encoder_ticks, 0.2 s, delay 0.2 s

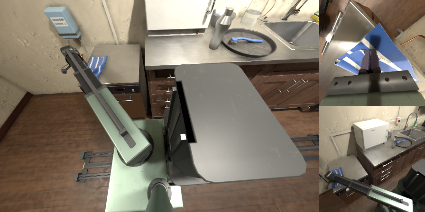R joints 53 159 159 0 -90 -107, 477 -577 740, -1 0 -100, 81 -59 0, 3. Torso joints 453. Base. Camera -50 102 1319, -3 -52 -85, -100 7 0
2655,159,159,2043,1022,830,3,453,0,0,2048

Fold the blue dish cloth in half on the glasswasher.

2656,160,160,2043,1022,830,5,450,0,0,2048
